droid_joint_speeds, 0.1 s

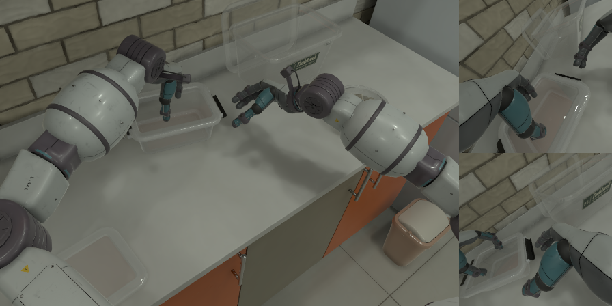R joints 117 8 -72 74 -107 51 -98, 864 317 114, -21 78 -59, 97 10 -22, 97, tips 21 -1 154, 30 117 155, 6 117 154. L joints -44 114 90 85 81 -65 20, 854 506 116, 0 0 -100, -100 1 0, 74, tips 21 -11 153, 30 -105 154, 6 -105 154. Torso joints 291. Camera 56 259 841, 66 6 -75, 14 -99 5

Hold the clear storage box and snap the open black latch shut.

[-0.17, -0.09, -0.09, -0.12, -0.12, -0.19, -0.04, 0.19, 0.000, 0.000, 0.000, 0.000, 0.000, 0.000, 0.000, 0.000, 0.000, 0.00, 0.00, 0.00, 0.01, 0.00, 0.00, 0.00, 0.37, 0.000, 0.000, 0.000, 0.000, -0.009, 0.011, 0.000, 0.000, 0.000, 0.000]
